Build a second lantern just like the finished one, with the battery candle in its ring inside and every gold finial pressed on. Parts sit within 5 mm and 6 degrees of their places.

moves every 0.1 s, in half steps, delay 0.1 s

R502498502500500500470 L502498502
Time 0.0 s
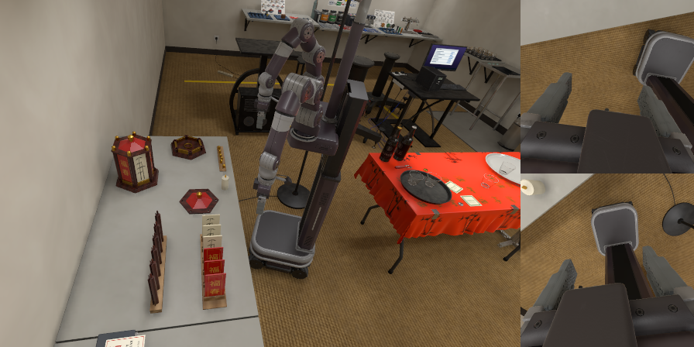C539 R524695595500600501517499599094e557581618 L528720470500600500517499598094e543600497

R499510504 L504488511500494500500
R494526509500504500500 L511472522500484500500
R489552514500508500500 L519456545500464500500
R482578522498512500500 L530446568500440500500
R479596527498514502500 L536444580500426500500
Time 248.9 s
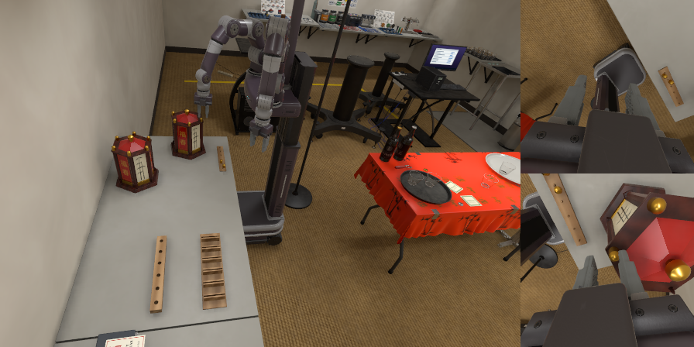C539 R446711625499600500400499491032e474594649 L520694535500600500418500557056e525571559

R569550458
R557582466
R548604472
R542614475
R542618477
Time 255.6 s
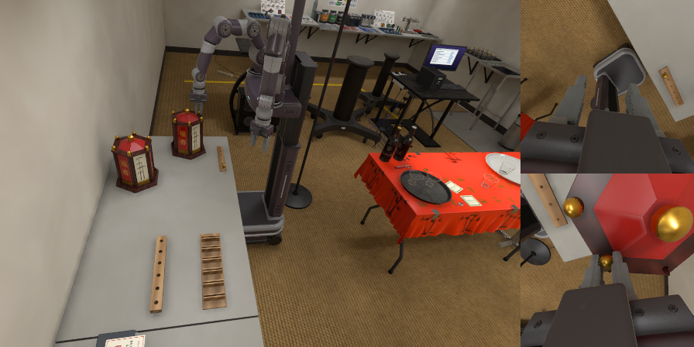C539 R433720647499600500400499491016e461600662 L521694535500600501418499557056e525571559

R501492506
R503492504500500500500
R503494504
hold
hold
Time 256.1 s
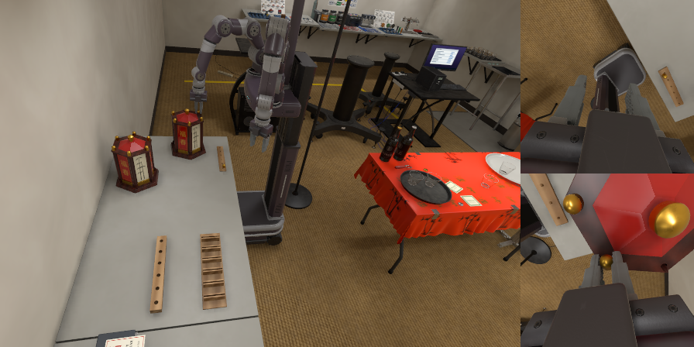C539 R433718647500600500400500491016e462599662 L520694535500600500418500557056e525571559

hold
hold
hold
R503488504
R503478504
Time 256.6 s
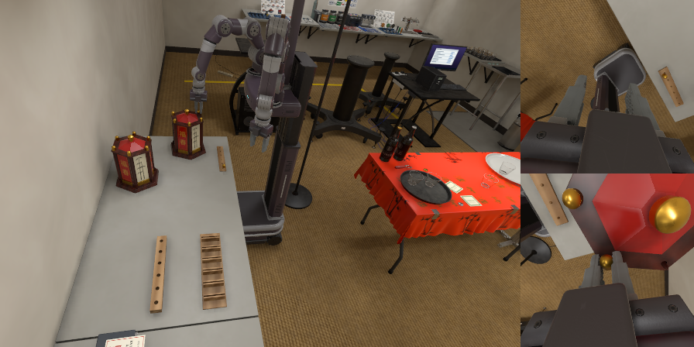C539 R433718647500600500400500491016e462598662 L520694535500600501418500557056e525571559

R500474502
R500478502
R502486502
hold
hold
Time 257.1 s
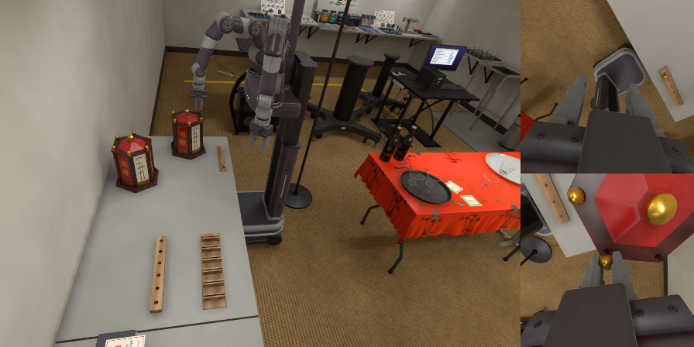C539 R434713647500600500400500491016e464595663 L520694535500600500418500557056e525571559

hold
R501508504
R501518504
R501520504
R501518504
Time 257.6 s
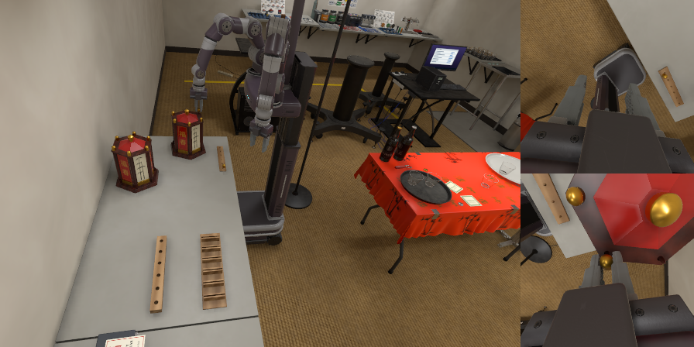C539 R434716647500600500400500491016e462597662 L520694535500600500418500557056e525571559

R501518504
R500516502500500500512
hold
R503508505
hold
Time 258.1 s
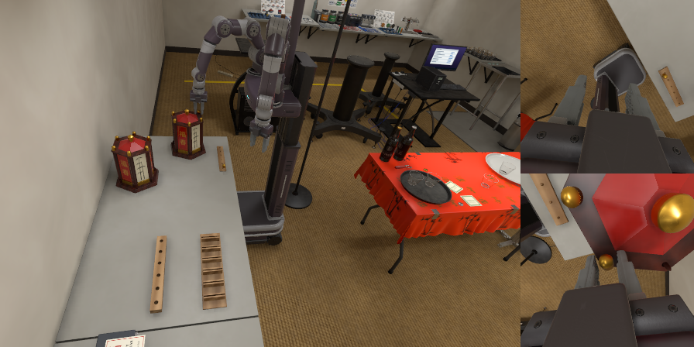C539 R433720647500600500400500491028e461600662 L520694535500600501418500557056e525571559

R500496502
R502484502
R502474502
R502470502
R500472502
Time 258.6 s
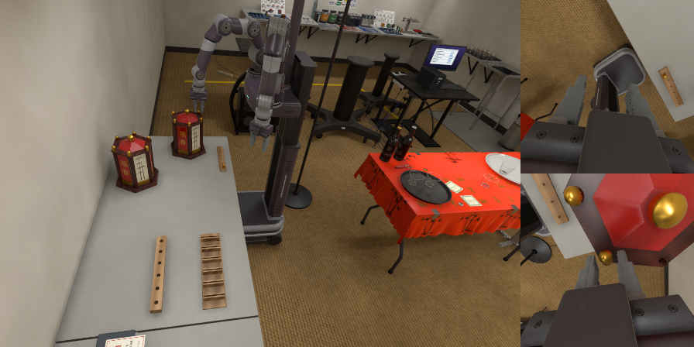C539 R433715647500600500400500491028e463596663 L520694535500600501418500557056e525571559

R501482504
hold
hold
R502500502500500500472
hold
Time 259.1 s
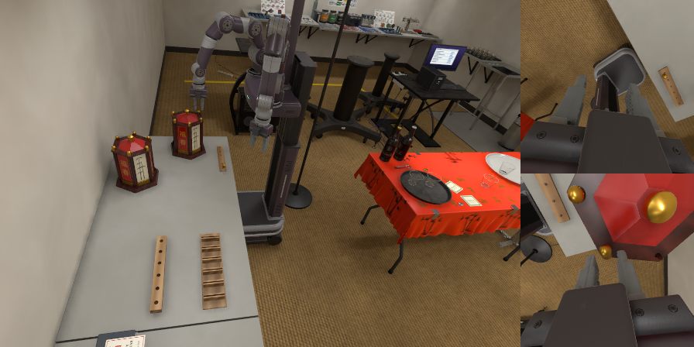C539 R433713647500600500400500491017e464595663 L520694535500600500418500557056e525571559

hold
hold
R500500502
R500508502
R501518504
R503528504
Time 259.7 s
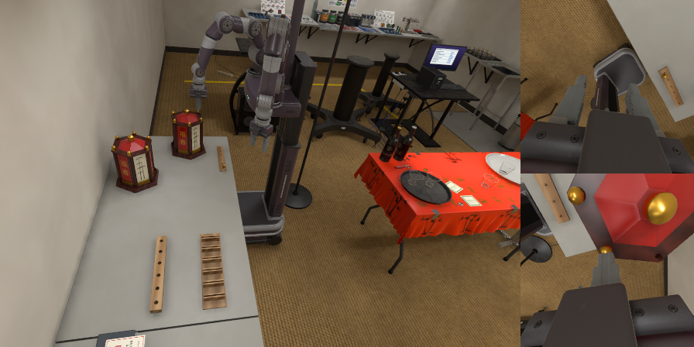C539 R433713647500600500400500491000e463595663 L521694535500600500418500557056e525571559

R503536505
R504538507
R504536509
R502528510
R502516508504500497500
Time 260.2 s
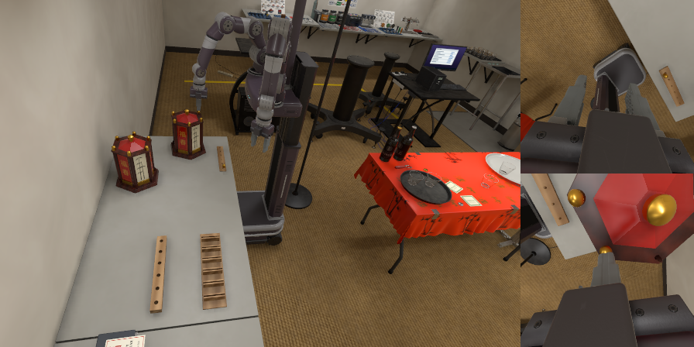C539 R433714647499600499400499491000e463596663 L521694535499600500418499557056e525571559

R502508508
R503500505502500500528
R503500505502500500500
hold
R500498502
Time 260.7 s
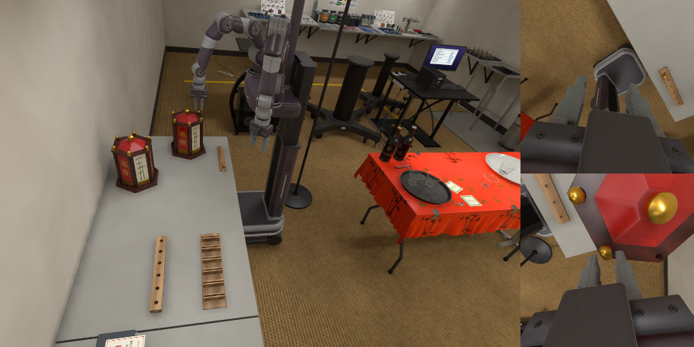C539 R433714648500600500400500491028e463595663 L520694535500600500418500557056e525571559

hold
R500510502
R500520502e498520498 Le500500498
R501524504
R503522504
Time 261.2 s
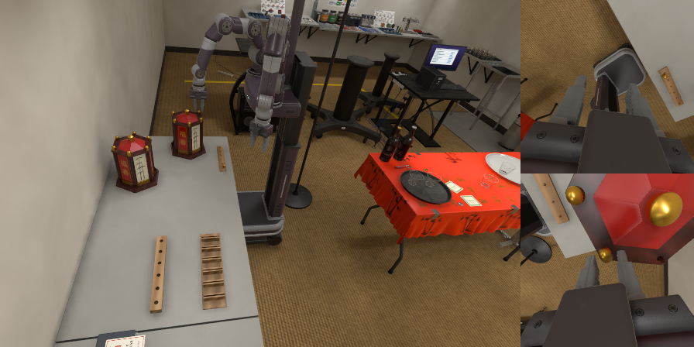C539 R433717647500600500400500491028e463598663 L520694535500600501418500557056e525571559

R502514502
hold
hold
R503498504500500500472
hold
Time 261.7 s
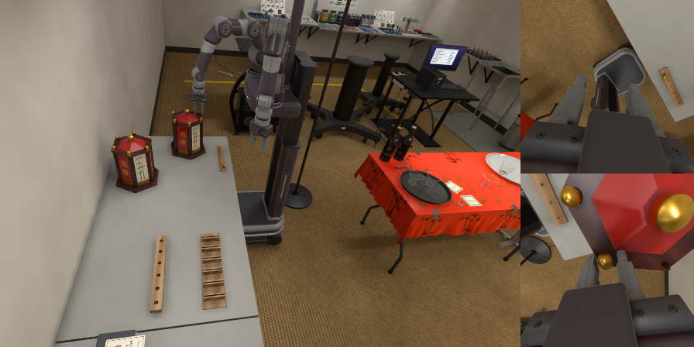C539 R433719647500600500400500491028e462600662 L520694535500600501418500557056e525571559

R500498502
hold
hold
hold
R501494504
R501492504
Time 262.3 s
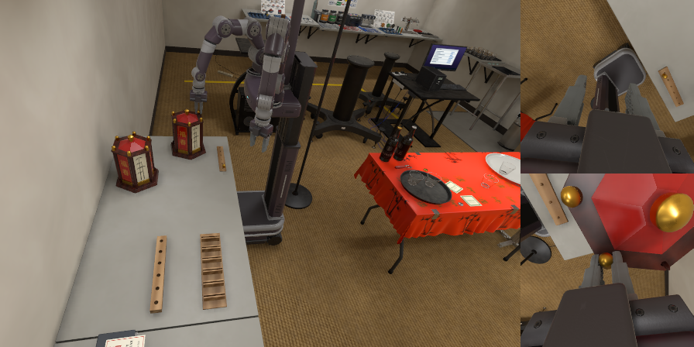C539 R433719647500600500400500491016e462600662 L520694535500600501418500557056e525571559

R502494502
hold
hold
hold
R501488504
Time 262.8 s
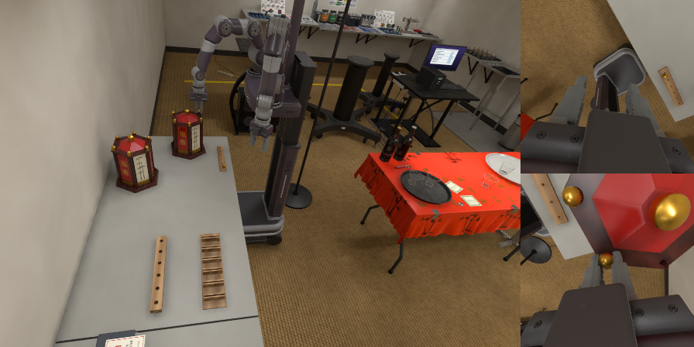C539 R433718647500600500400500491016e462599662 L520694535500600501418500557056e525571559

R501478504
R502474502
R502476502
R502486502
R500494502
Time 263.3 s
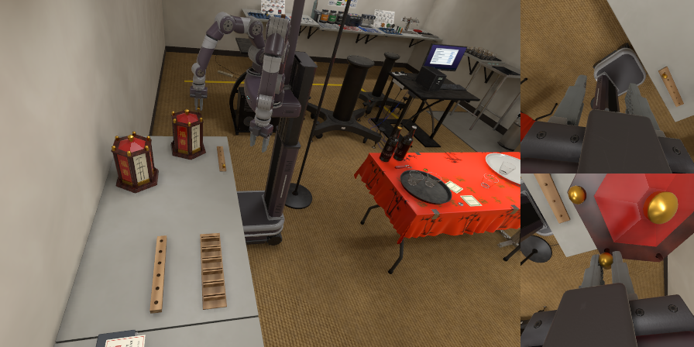C539 R434713647500600500400500491016e464595664 L521694535500600501418500557056e525571559

hold
hold
R519500494496504503500
R542500484495510507500
R569502466490520512500
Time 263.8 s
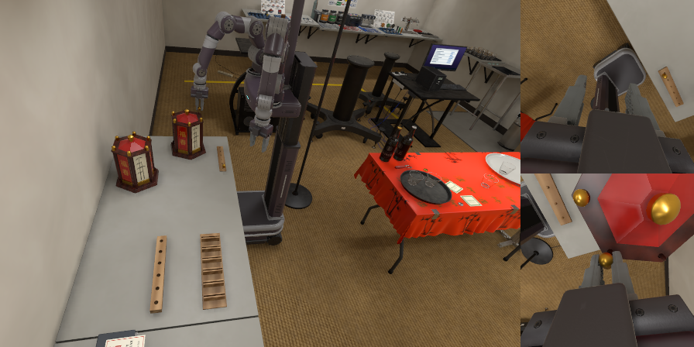C539 R437713645497600499400497494016e467594663 L520694535500600500418500557056e525571559

R588506448482528514500
R588518432476534513500
R577534424473536509500
R557556428473532507500
R540570435474526505500
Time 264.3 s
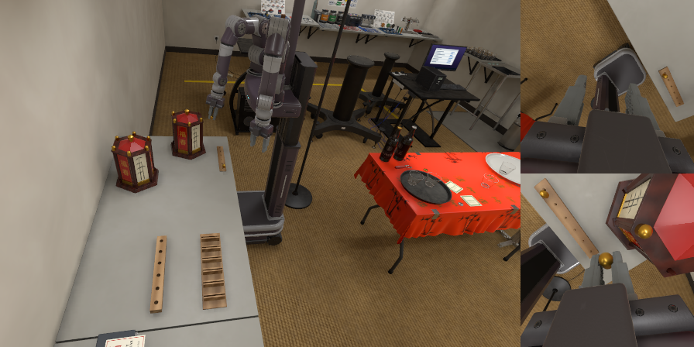C539 R458724626482597481405488528016e483600656 L521694535500600501418500557056e525571559

R524558455482518502500
R513536471487510498500e516546499 Le499500496
R508526478490506500500e500528488
R506526480492506500500e494524481 Le499500496
R504528481494506499500
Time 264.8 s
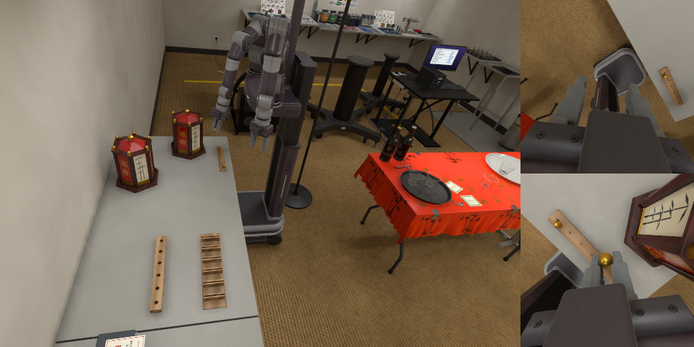C539 R461734619480594474408491538016e488614654 L521694535500600500418500557056e524571558

R505528483494504499500e491526477
R505530483492506500500e488528472
R502554467488510500500
R498584449485512499500
R491598445484514499500
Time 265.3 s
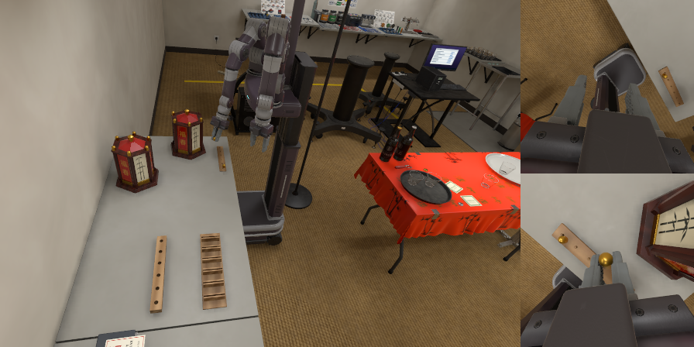C539 R462748610479592468411495545016e485628646 L521694535500600500418500557056e525571559

R485598446484514501500
R486586458488508500500
R487570474492506500500
R491548487
R495528495
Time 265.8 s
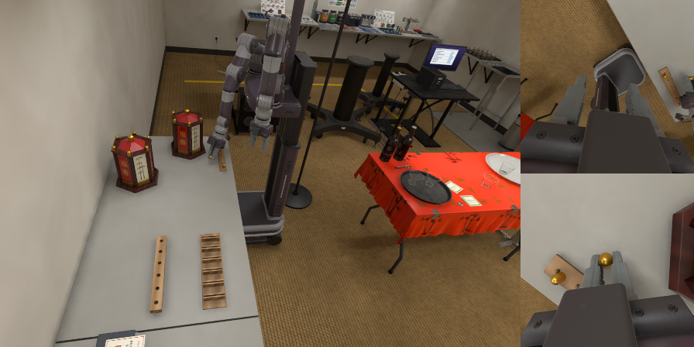C539 R458770600476589462415500553016e484652641 L520694535500600500418500557056e525571559

R498510498
R500502502e494500489
hold
hold
R500506502
